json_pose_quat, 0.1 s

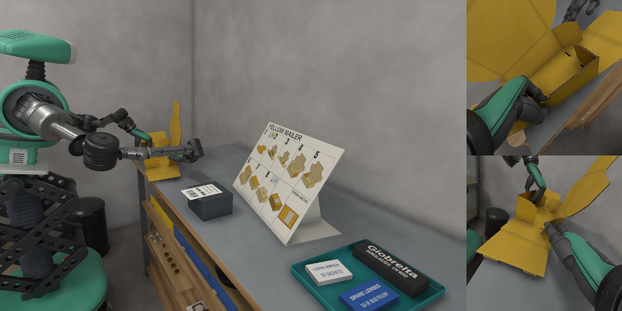R 539 -270 793, -12 30 -95, 27 93 26, 30, tips 55 104 74, 26 143 94, 5 154 101, -17 142 101, -40 123 85. L 478 11 817, 0 0 -100, -94 33 0, 0, tips 19 -35 123, 20 -46 124, 5 -46 122, -12 -45 120, -27 -49 109. Base. Camera 114 -1310 1224, 54 79 -29, 83 -56 4
{"right": {"position": [0.539, -0.270, 0.793], "rotation": [0.079, -0.125, -0.978, -0.144], "gripper": 0.030, "thumb": [0.055, 0.104, 0.074], "index": [0.026, 0.143, 0.094], "middle": [0.005, 0.154, 0.101], "ring": [-0.017, 0.142, 0.101], "little": [-0.040, 0.123, 0.085]}, "left": {"position": [0.478, 0.011, 0.817], "rotation": [0.001, -0.579, 0.815, -0.001], "gripper": 0.000, "thumb": [0.019, -0.035, 0.123], "index": [0.020, -0.046, 0.124], "middle": [0.005, -0.046, 0.122], "ring": [-0.012, -0.045, 0.120], "little": [-0.027, -0.049, 0.109]}, "base": [0.000, 0.000, 0.000]}

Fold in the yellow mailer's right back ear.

{"right": {"position": [0.520, -0.261, 0.798], "rotation": [0.110, -0.150, -0.971, -0.152], "gripper": 0.031, "thumb": [0.056, 0.104, 0.074], "index": [0.029, 0.145, 0.091], "ring": [-0.018, 0.145, 0.098]}, "left": {"position": [0.479, 0.012, 0.808], "rotation": [0.001, -0.582, 0.814, 0.003], "thumb": [0.020, -0.069, 0.106], "index": [0.019, -0.029, 0.115], "middle": [0.005, -0.040, 0.119], "ring": [-0.012, -0.044, 0.120]}}
